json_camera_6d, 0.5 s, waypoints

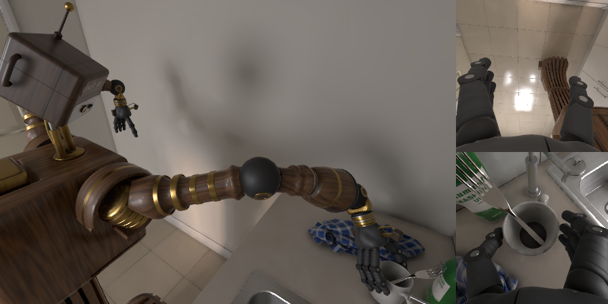R 445 343 599, 30 92 -26, -91 20 -36, 95, tips 0 -57 145, 23 56 146, 0 55 147, -23 56 147. L -546 -111 1188, 2 89 45, 81 25 -53, 126, tips 0 76 145, 23 -74 147, 0 -74 147, -23 -74 147. Camera 1569, -2 -89 -45
{"right": {"position": [0.445, 0.343, 0.599], "rotation": [0.277, -0.343, -0.898, -0.912, 0.201, -0.358], "gripper": 0.095, "thumb": [0.000, -0.057, 0.145], "index": [0.023, 0.056, 0.146], "middle": [0.000, 0.055, 0.147], "ring": [-0.023, 0.056, 0.147]}, "left": {"position": [-0.546, -0.111, 1.188], "rotation": [0.588, -0.377, 0.715, 0.808, 0.250, -0.533], "gripper": 0.126, "thumb": [0.000, 0.076, 0.145], "index": [0.023, -0.074, 0.147], "middle": [0.000, -0.074, 0.147], "ring": [-0.023, -0.074, 0.147]}}

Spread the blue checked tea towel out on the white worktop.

{"right": {"position": [0.439, 0.325, 0.604], "rotation": [0.276, -0.343, -0.898, -0.912, 0.201, -0.358], "gripper": 0.096, "thumb": [0.000, -0.059, 0.145], "index": [0.023, 0.056, 0.146], "middle": [0.000, 0.056, 0.147], "ring": [-0.023, 0.056, 0.147]}, "left": {"position": [-0.547, -0.111, 1.188], "rotation": [0.589, -0.377, 0.715, 0.808, 0.249, -0.534], "gripper": 0.126, "thumb": [0.000, 0.076, 0.145], "index": [0.023, -0.074, 0.147], "middle": [0.000, -0.074, 0.147], "ring": [-0.023, -0.074, 0.147]}}
